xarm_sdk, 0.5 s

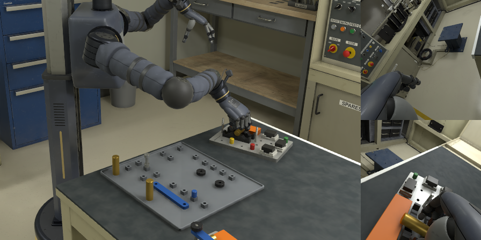R 560 -163 48, 13 20 -97, 82 -58 -1, 18, tips 15 23 124, 15 70 125, 6 43 74, -9 40 66, -21 40 59. L 423 293 256, 0 0 -100, -100 0 0, 96, tips 15 12 123, 21 -106 124, 4 -106 125, -12 -107 122, -28 -104 102. Base. Camera 275 -1794 802, 4 91 -41, 100 -3 3
right.set_servo_cartesian([560.3, -163.2, 48.2, -179.2, -13.6, 54.5])
right.set_gripper_position(160)
right.move_thumb(14.9, 23.4, 124.2)
right.move_index(14.9, 69.9, 125.3)
right.move_middle(6.4, 43.1, 73.7)
right.move_ring(-9.5, 40.2, 66.2)
right.move_little(-21.2, 39.5, 59.0)
left.set_servo_cartesian([422.7, 293.2, 256.0, 180.0, 0.0, -90.0])
left.set_gripper_position(850)
left.move_thumb(15.1, 12.0, 123.1)
left.move_index(21.1, -105.7, 124.2)
left.move_middle(4.0, -106.2, 125.3)
left.move_ring(-12.5, -106.9, 121.5)
left.move_little(-28.1, -104.4, 102.2)
base.move(0.0, 0.0, 0.0)

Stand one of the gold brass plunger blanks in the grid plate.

right.set_servo_cartesian([560.2, -163.3, 48.0, -179.2, -13.5, 54.5])
right.set_gripper_position(102)
right.move_thumb(15.0, 25.6, 124.3)
right.move_index(15.0, 62.3, 125.3)
right.move_middle(6.3, 43.2, 73.6)
right.move_ring(-9.5, 40.3, 66.4)
right.move_little(-20.9, 39.7, 58.7)
left.set_servo_cartesian([422.7, 293.3, 256.0, 180.0, 0.0, -90.0])
base.move(0.1, 0.0, 0.0)
